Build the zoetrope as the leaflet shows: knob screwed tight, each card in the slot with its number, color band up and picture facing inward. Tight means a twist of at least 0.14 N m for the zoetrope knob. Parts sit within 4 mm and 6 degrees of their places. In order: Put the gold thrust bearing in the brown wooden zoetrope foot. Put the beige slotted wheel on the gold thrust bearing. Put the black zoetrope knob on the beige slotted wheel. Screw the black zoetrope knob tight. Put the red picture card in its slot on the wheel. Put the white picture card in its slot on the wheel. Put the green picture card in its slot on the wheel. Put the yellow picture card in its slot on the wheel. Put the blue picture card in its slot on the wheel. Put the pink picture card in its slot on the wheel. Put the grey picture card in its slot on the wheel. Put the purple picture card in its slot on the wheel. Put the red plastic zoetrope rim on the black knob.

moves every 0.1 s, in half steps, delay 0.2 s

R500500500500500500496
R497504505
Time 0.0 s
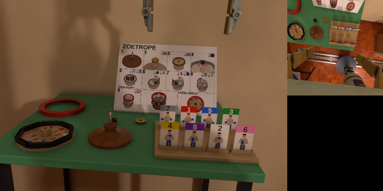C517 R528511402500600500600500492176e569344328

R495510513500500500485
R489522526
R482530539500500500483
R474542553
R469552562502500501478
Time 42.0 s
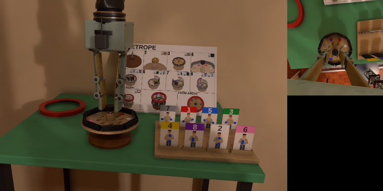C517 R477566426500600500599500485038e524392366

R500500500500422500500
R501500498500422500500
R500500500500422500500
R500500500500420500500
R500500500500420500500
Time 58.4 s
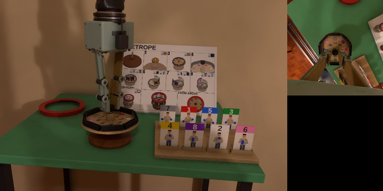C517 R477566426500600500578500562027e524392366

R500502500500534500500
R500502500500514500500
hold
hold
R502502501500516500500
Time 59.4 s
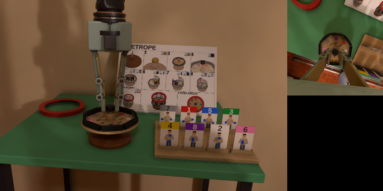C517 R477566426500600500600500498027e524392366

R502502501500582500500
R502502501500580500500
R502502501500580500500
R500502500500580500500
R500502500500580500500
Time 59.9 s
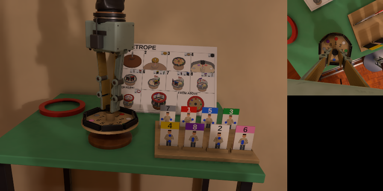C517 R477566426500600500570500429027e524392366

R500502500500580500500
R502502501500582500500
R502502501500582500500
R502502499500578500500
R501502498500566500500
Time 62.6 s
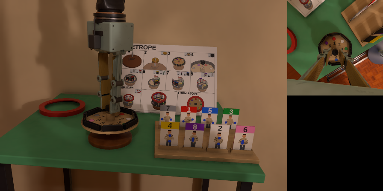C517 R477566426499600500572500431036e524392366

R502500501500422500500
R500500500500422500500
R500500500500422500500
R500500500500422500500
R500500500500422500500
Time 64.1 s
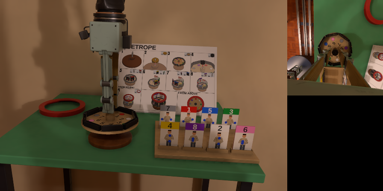C517 R477566426500600500507500600036e524392366

R500500500500420500500
R500500500500420500500
R500500500500422500500
R500500500500422500500
R500500500500422500500
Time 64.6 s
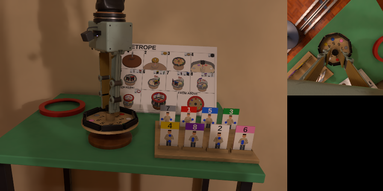C517 R477566426500600500436500577036e524392366

R500500500500422500500
R500500500500422500500
R500500500500422500500
R500500500500426500500
R500500500500436500500
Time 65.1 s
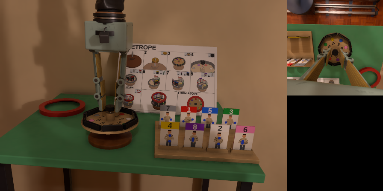C517 R477566426500600500400500505036e524392366

R502500501500452500500
R502500501500474500500
R500500500
hold
hold
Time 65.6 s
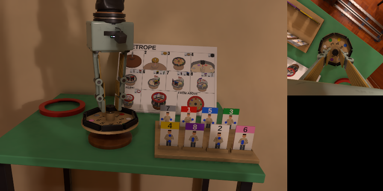C517 R477566426500600500408500461036e524392366

R500500500500502500488
hold
hold
hold
hold
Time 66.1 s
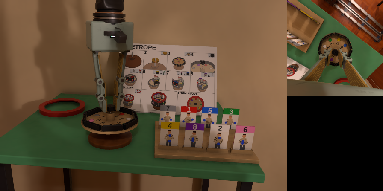C517 R477566426500600500408500462027e524392366

hold
R502500501500516500500
R502500501500534500500
R500500500500556500500
R500500500500572500500
R500500500500578500500
R500500500500580500500
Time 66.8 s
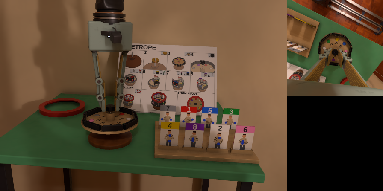C517 R477566426500600500401500485027e524392366

R500500500500582500500
R500500500500580500500
R500500500500580500500
R500502500500580500500
R500502500500568500500
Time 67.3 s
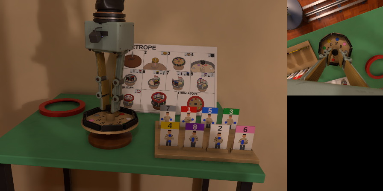C517 R477566426500600500423500564027e524392366

R500500500500550500500
R500500500500530500500
hold
hold
R500500500500502500500
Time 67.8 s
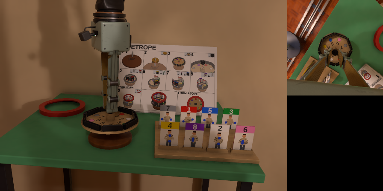C517 R477566426500600500462500592027e524392366

R500500500500516500500
R500500500500532500500
R500500500500554500500
R500502500500572500500
R500502500500580500500
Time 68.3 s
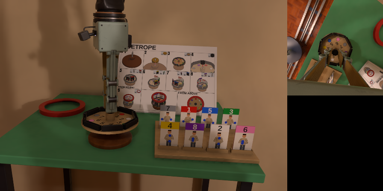C517 R477566426500600500474500596027e524392366

R500502500500580500500
R500502500500580500500
R500502500500580500500
R500502500500580500500
R500502500500578500500
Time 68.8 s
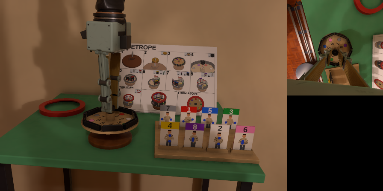C517 R477566426500600500545500589027e524392366

R500502500500568500500
R500502500500552500500
R500502500500530500500
hold
hold
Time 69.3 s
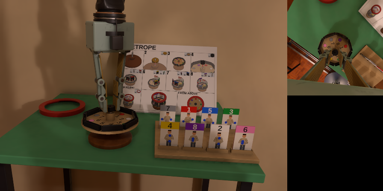C517 R477566426500600500590500543027e524392366

R500502500500502500500
R500502500500516500500
R500502500500536500500
R500502500500556500500
R500502500500572500500
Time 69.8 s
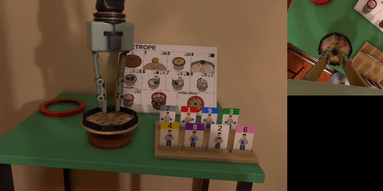C517 R477566426500600500596500529027e524392366

R500502500500580500500
R500502500500580500500
R500502500500580500500
R500502500500582500500
R500502500500582500500
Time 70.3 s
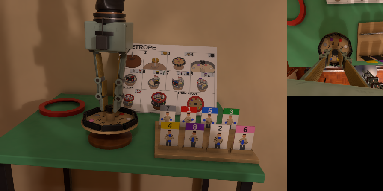C517 R477566426500600500592500461027e524392366

R500502500500580500500
R500502500500580500500
R500502500500580500500
R500502500500580500500
R500502500500580500500
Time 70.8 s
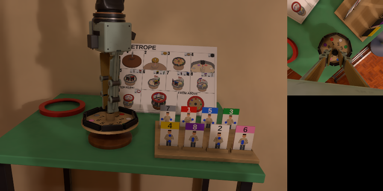C517 R477566426500600500538500407027e524392366

R500502500500580500500
R500502500500568500500
R500502500500550500500
R500502500500528500500
hold
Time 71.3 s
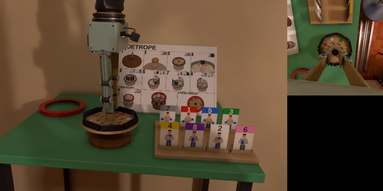C517 R477566426500600500473500404027e524392366

hold
R500502500500498500510
hold
hold
hold
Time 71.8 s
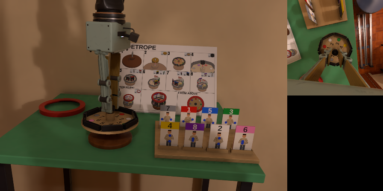C517 R477566426500600500461500408033e524392366

hold
hold
R500500500500478500500
R500500500500456500500
R500500500500438500500
R500500500500426500500
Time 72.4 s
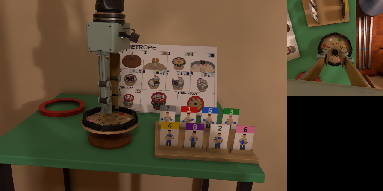C517 R477566426500600500477500403037e524392366

R500500500500422500500
R500500500500420500500
R500500500500420500500
R500500500500422500500
R499500502500422500500
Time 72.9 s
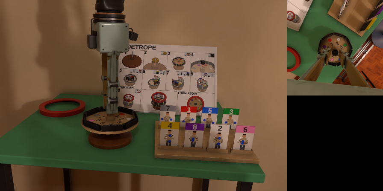C517 R477566426500600500549500413037e524392366

R499500502500422500500
R500500500498422499500
R501500498500422500500
R500500500500422500500
R500498500500422500500
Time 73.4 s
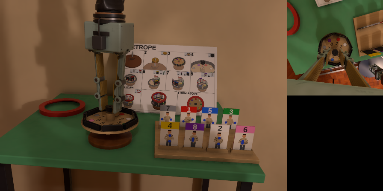C517 R477566427500600500593500462037e524392366

R500500500500420500500
R500500500500420500500
R500500500500422500500
R500500500500422500500
R502500501500422500500
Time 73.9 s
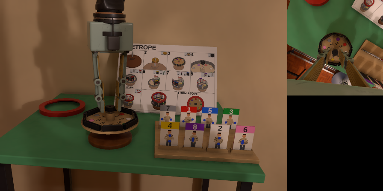C517 R477566427500600500593500537037e524392366

R500500500500422500500
R500500500500422500500
R500500500500422500500
R500500500500422500500
R500500500500422500500
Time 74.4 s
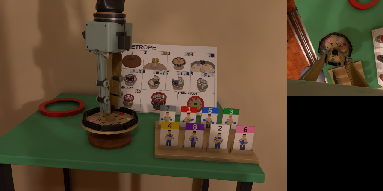C517 R477566427500600500536500593037e524392366

R500500500500422500500
R500500500500420500500
R501500498500420500500
R501500498500422500500
R500500500500422500500
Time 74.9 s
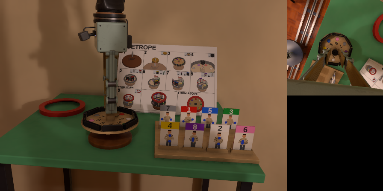C517 R477566426500600500462500592037e524392366

R499500502500422500500
R500500500500422500500
R500500500500422500500
R500500500500422500500
R500500500500422500500
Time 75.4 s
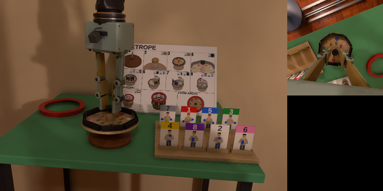C517 R477566426500600500409500541037e524392366

R500500500500422500500
R500500500500424500500
R500500500500436500500
R500500500500452500500
R500500500500476500500
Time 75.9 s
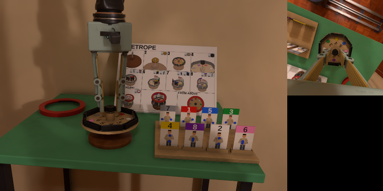C517 R477566426500600500404500472037e524392366

hold
hold
R500500500500500500488
hold
hold
hold
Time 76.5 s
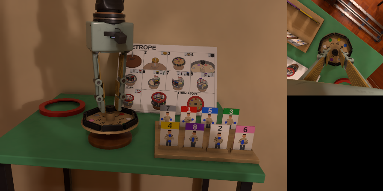C517 R477566426500600500408500461037e524392366

hold
hold
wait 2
R500500500500516500500
R500500500500536500500
R500500500500556500500
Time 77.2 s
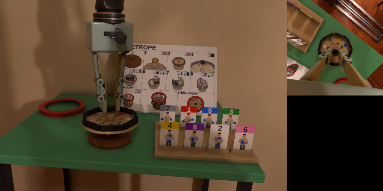C517 R477566426500600500407500463027e524392366

R500500500500570500500
R500500500500578500500
R500500500500580500500
R500500500500580500500
R500500500500582500500
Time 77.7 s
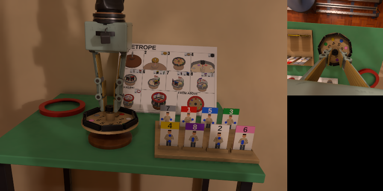C517 R477566426500600500405500530027e524392366

R500502500500580500500
R500502500500578500500
R500502500500568500500
R500502500500552500500
R500502500500530500500
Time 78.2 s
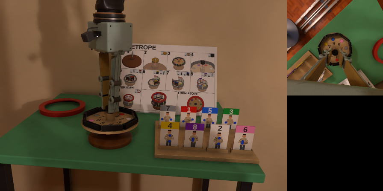C517 R477566426500600500445500583027e524392366

hold
R500502500500502500500
hold
hold
R500502500500508500500
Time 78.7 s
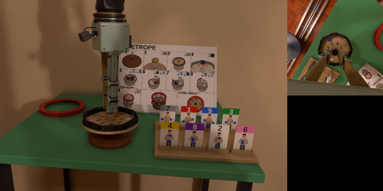C517 R477566426500600500462500593027e524392366

R500502500500524500500
R500502500500546500500
R500502500500566500500
R500502500500576500500
R500502500500580500500
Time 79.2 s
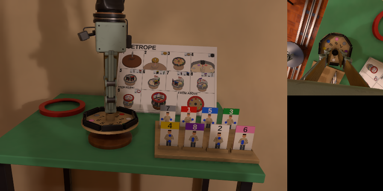C517 R477566426500600500487500599027e524392366

R500502500500580500500
R500502500500580500500
R500502500500580500500
R500502500500580500500
R500502500500574500500
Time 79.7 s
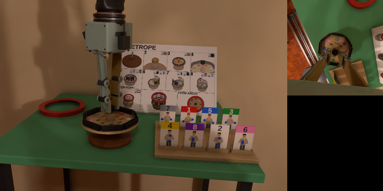C517 R477566426500600500565500576027e524392366

R500502500500556500500
R500500500500536500500
R500500500500518500500
R500500500500506500500
hold
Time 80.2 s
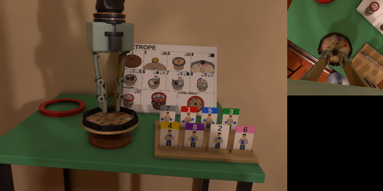C517 R477566426500600500592500539027e524392366

hold
R500500500500518500500
R502500501500538500500
R502500501500558500500
R500500500500572500500
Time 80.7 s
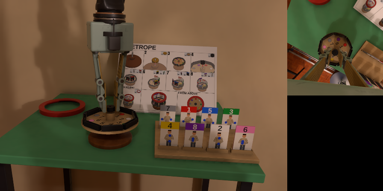C517 R477566426500600500597500525027e524392366

R500500500500580500500
R502500501500582500500
R502500501500582500500
R502500501500580500500
R500500500500580500500
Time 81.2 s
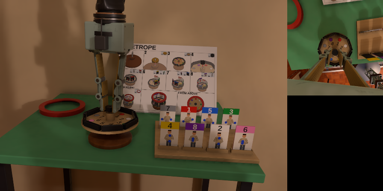C517 R477566426500600500588500453027e524392366

R500500500500580500500
R500500500500580500500
R500500500500580500500
R500502500500582500500
R500502500500580500500
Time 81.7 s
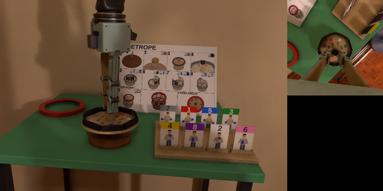C517 R477566426500600500531500405027e524392366

R500502500500578500500
R500502500500566500500
R500502500500548500500
R500502500500526500500
R500502500500512500500
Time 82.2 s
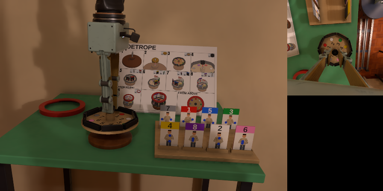C517 R477566426500600500467500406027e524392366

hold
hold
R500502500500498500509
hold
hold
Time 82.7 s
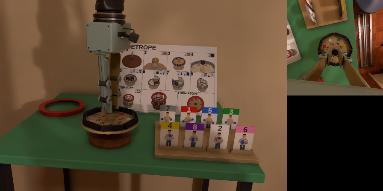C517 R477566426500600500461500408028e524392366

hold
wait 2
R500500500500478500500
R500500500500456500500
R500500500500438500500
R500498500500426500500
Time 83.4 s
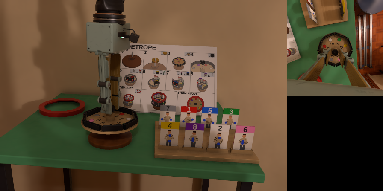C517 R477567426500600500468500405036e524392366

R500498500500422500500
R500500500500422500500
R500502500500422500500
R500500500500420500500
R500500500500420500500
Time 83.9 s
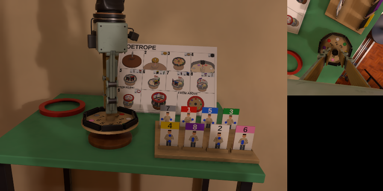C517 R477567426500600500541500409036e524392366

R500500500500422500500
R500500500498422499500
R500500500500422500500
R500500500500422500500
R500500500500422500500
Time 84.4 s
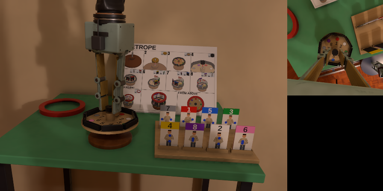C517 R477567426500600500593500463036e524392366

R500500500500422500500
R500500500500420500500
R500500500500420500500
R500500500500422500500
R500500500500422500500
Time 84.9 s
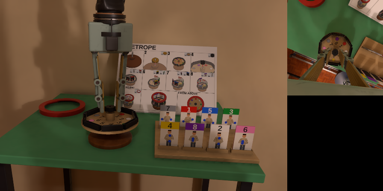C517 R477567426500600500593500537036e524392366

R500500500500422500500
R500500500500422500500
R500500500500422500500
R500500500500420500500
R500502500500420500500
